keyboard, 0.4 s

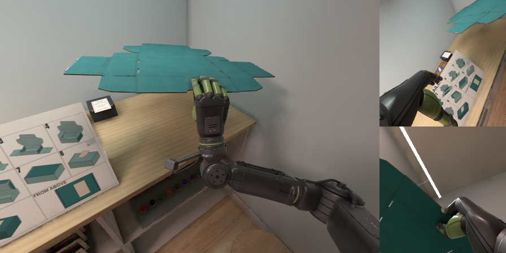R 18 186 389, -17 -30 94, 5 -96 -29, 0, tips 16 38 124, 22 51 126, 4 50 126, -13 50 121, -27 49 109. L -444 156 152, 0 100 0, 10 0 -100, 96, tips 15 12 123, 21 -106 124, 4 -106 125, -13 -107 122, -28 -104 102. Base. Head -6 40. Camera 1389, 0 64 77, 100 0 0

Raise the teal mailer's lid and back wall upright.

R> a31 r3 s25 i1 e6
